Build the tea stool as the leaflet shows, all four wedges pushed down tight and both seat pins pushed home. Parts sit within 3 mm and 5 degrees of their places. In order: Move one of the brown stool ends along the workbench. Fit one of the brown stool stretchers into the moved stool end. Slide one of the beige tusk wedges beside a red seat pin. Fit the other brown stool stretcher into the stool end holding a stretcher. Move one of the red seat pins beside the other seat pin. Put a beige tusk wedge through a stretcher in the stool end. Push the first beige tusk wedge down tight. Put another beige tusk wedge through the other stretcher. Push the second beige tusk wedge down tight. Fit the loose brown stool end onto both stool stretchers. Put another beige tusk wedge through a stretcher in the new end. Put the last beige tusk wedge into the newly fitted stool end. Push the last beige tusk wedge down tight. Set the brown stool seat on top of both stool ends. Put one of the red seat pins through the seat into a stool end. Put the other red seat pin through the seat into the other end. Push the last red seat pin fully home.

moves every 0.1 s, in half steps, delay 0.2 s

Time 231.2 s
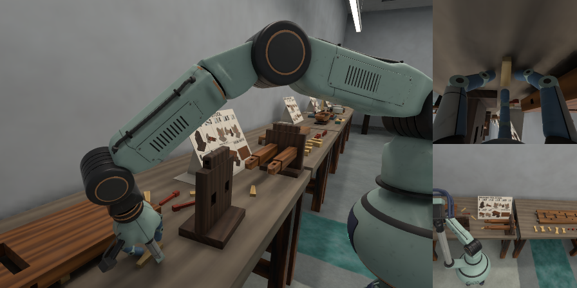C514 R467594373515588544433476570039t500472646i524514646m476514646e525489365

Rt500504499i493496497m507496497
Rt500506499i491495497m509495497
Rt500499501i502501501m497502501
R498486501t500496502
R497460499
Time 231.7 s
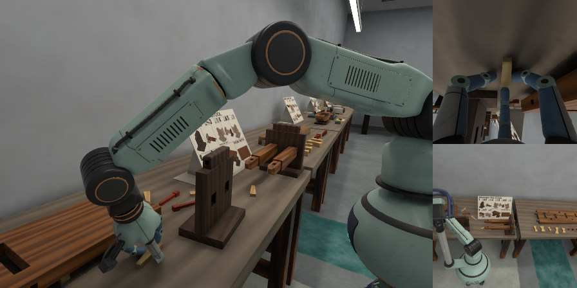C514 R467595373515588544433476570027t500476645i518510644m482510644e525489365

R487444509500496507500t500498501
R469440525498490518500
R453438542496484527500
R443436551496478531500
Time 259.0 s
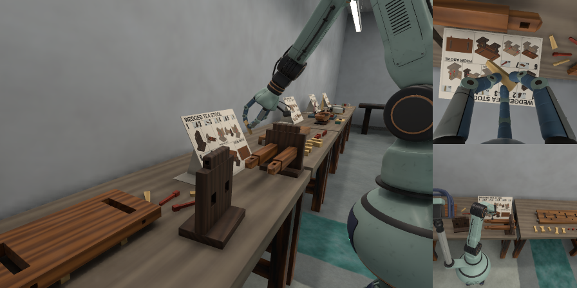C514 R539534489453583530421476443017t500485647i515508647m485508648e594424411

R587456546490512507500m521496490
R597460540489512505500i478497490
R602464529487514501500
R600470519484514498500i478497489m522497489
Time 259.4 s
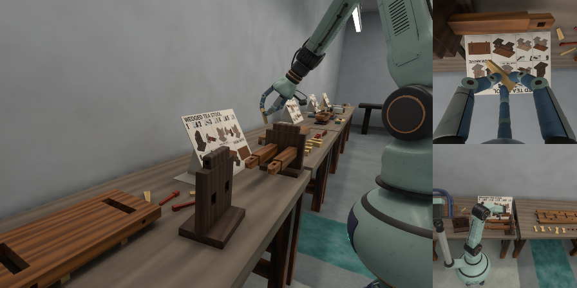C514 R558524499450582528418466453017t500485647i515508647m485508647e600423411

R601474509482516495500i477497489
R603478507481518496500
R605484511477522501500m523496489
R601494520473528506500m523496488
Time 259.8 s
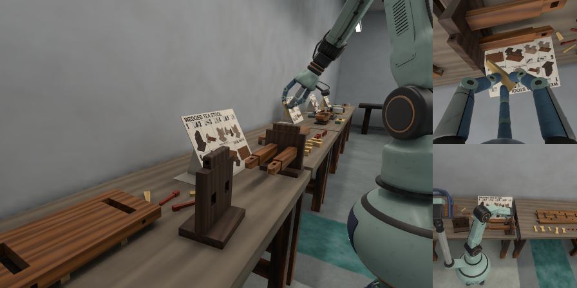C514 R578518502454586523414463466017t500485647i515508647m485508647e604423411

R584508534470532512500i476497488
R565524546470532520500m524496488
R548536552474532526500
R539544556476532530500i475496488
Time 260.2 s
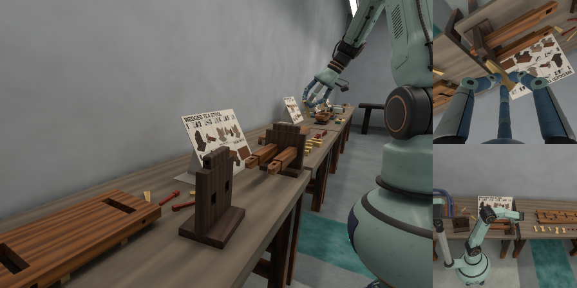C514 R600519509450585514414450498017t500485647i515508647m485508647e612427424

R540546558475532531500i475496487m524497487
R541550557476532532500
R539554553478530533500i474496487m525496487
R529558548478530533500
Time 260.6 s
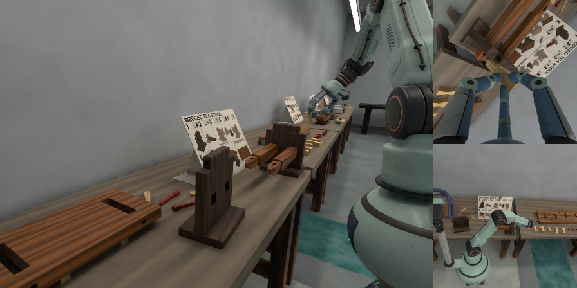C514 R609529521434574512431434529017t500485647i515508647m485508647e623439442

R502564539477528534500
R477566531477526531500i473496486m526497487
R462562522480520525500
R459554510485514517500m526497486
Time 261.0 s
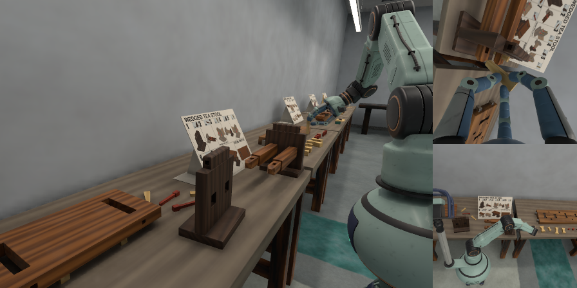C514 R610542531420558516457427554017t500485647i515508647m485508647e631455456

R470542498
R487530492498502501500i472496485m527496486
R497514495
R499504498
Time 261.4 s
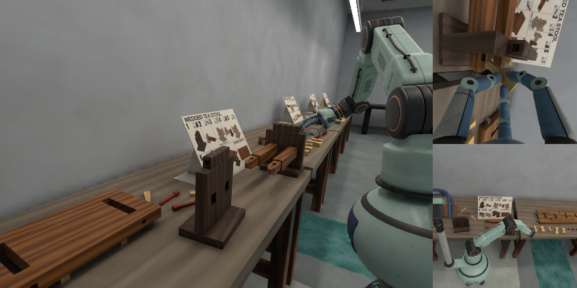C514 R604552531417553517466429561017t500485647i515508647m485508647e631461460

R500500500500500500500i471496485
Ri471496484m528496485
R500502500
R499504498502500503500
R496508498i470496484
R496512498504500502500m529496485
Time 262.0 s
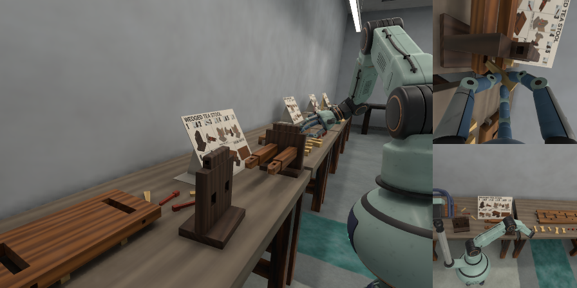C514 R604553531417553517467428561017t500485647i515508647m485508647e631461461

R497512495i470495483
R497514495
R498514497m530496484
R498514497i469495483
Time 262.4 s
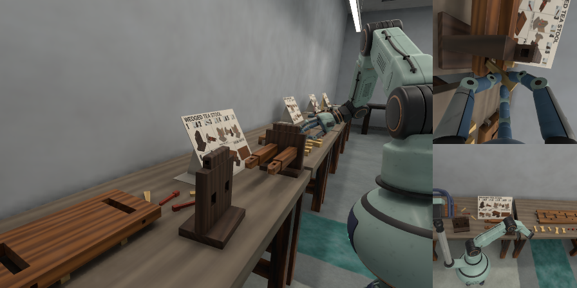C514 R603555530416551518468426560017t500485647i515508647m485508647e631462461

R496510498
Ri469495482
Rm530496483
Ri468495482m531496483
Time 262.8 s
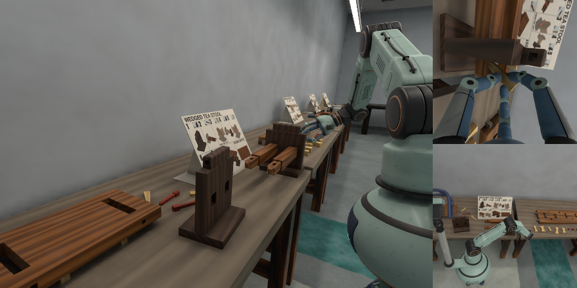C514 R602558530416551518468427560017t500485647i515508647m485508647e631463462

hold
R500500500t500492500i475499484m524501485
Rt500486500i481503486m518505487
Ri483504486m516506487
Ri485504488m515506489
Ri487502491m513503491
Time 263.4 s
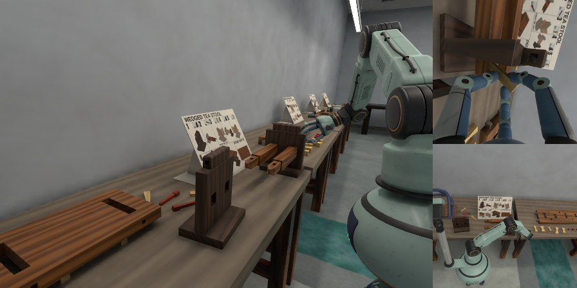C514 R602558530416551518468427560028t500473647i515513643m484512644e631463462

Ri488502494m512503494
Ri490500496m512503496
Ri492499497m511503497
Ri493498498m509502498
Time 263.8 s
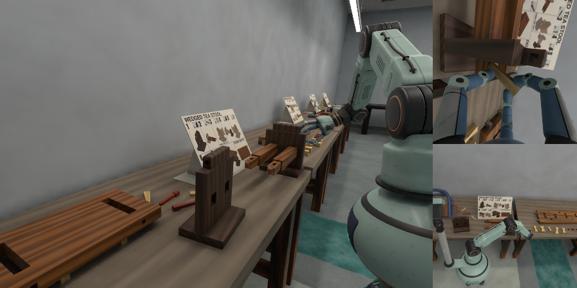C514 R602558530416551518468427560034t500471647i515517641m484517642e631463462

Ri494498499m508501498
Ri496498500m506500499
Ri497497501m504500500
Ri498497501m503499501
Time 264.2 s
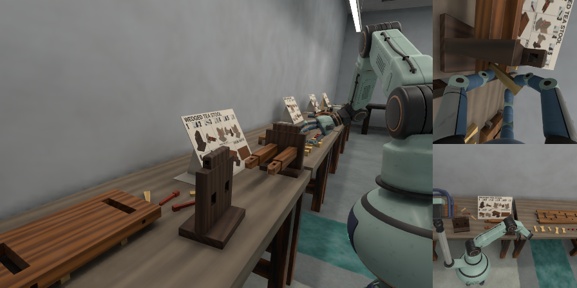C514 R602558530416551518468427560036t500471647i517518643m484519643e631463462

Ri499497501m501499501
Ri499500501m499499501
Ri500500501m498499501
Ri502500501m497499501
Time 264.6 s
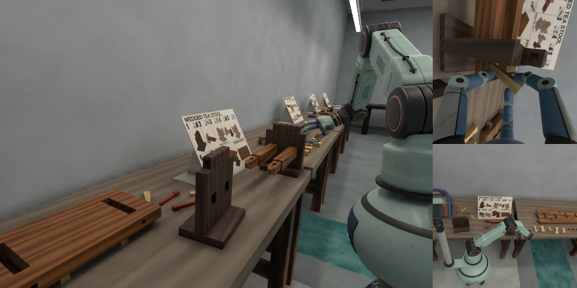C514 R602558530416551518468427560035t500471647i518515645m484518645e631463462

Ri503500500m496499501
Ri506499501m493497501
hold
Ri504499501
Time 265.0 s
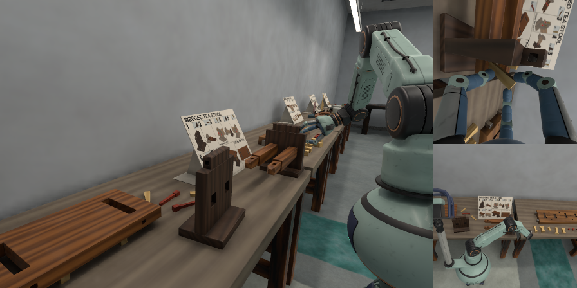C514 R602558530416551518468427560038t500471647i521515646m479516646e631463462

hold
hold
Ri501500500
hold
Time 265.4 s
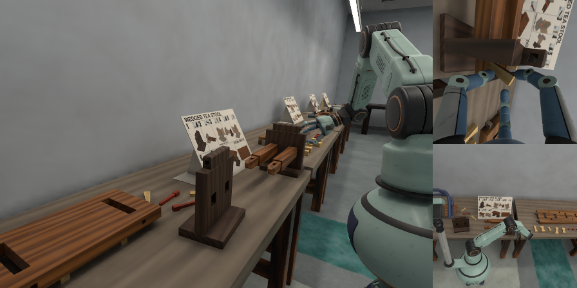C514 R602558530416551518468427560041t500471647i524514647m476514646e631463462

hold
hold
R508486509
R515470519498502501500
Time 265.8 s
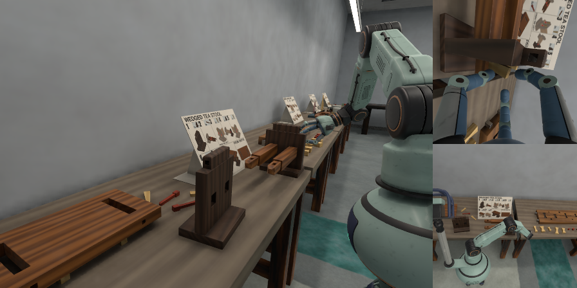C514 R602558530416551518468427560041t500471647i525514647m476514646e631463462

R511464528
R503466538497502502500t500495500i505503500m494503500
R497474550492504505500t500486500i512507500m487507500
R494482557488506508500t500495500i504503500m495503500
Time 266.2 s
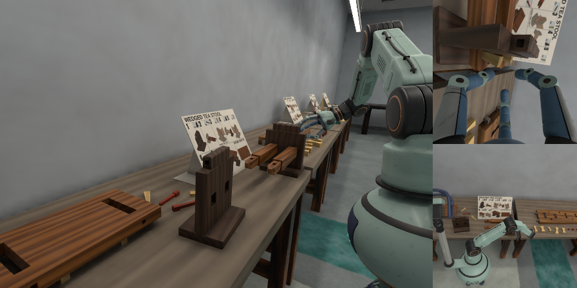C514 R604551535416551518469427561042t500471647i525514647m475514646e631463461

R493486548491506508500t500488500i511507500m489507500
R493488533494504506500t500490500i510506500m491506500
R496494517497502502500
R499500506498502501500i505503499
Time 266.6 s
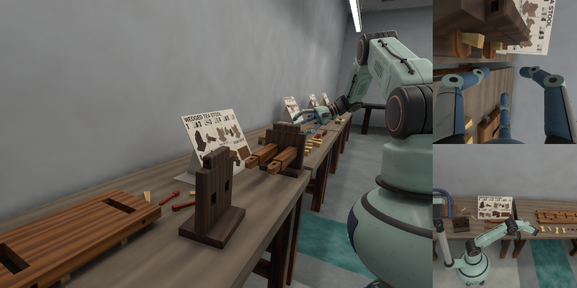C514 R603547546414548517475431568070t500456647i537522647m463522647e632470466

Rm498501500
hold
R499500498
R495504492
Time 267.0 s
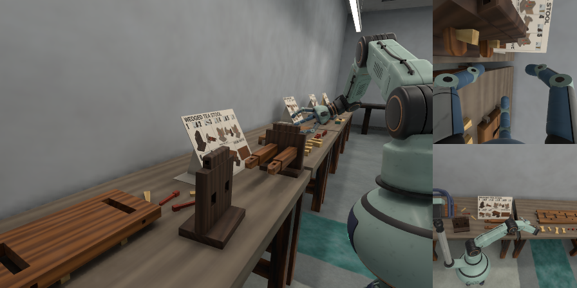C514 R603547547414548517476431568081t500452647i542524646m459524647e632471466

R489510483
R486512478
R485510476
R486510478
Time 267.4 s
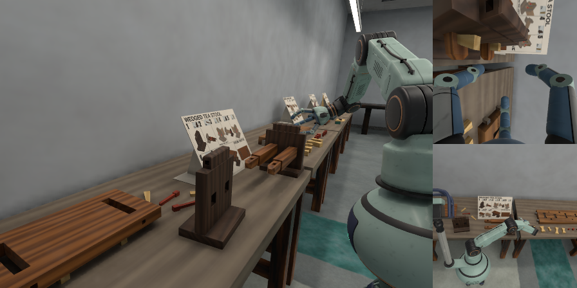C514 R601549543414548518476431568081t500451647i542525646m458524647e630468465

R486508478
R487508480
R489508483
R495512492
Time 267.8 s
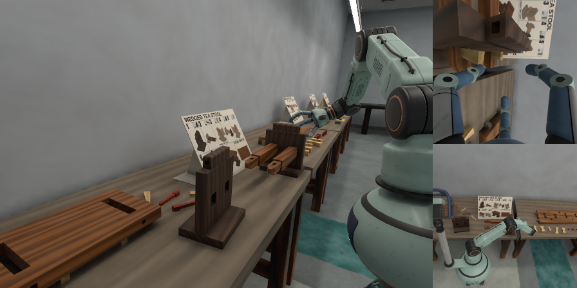C514 R598550539414547518476431568081t500451647i542525646m458524647e629466464

R500514500
R505506508
R510490515
R509480513
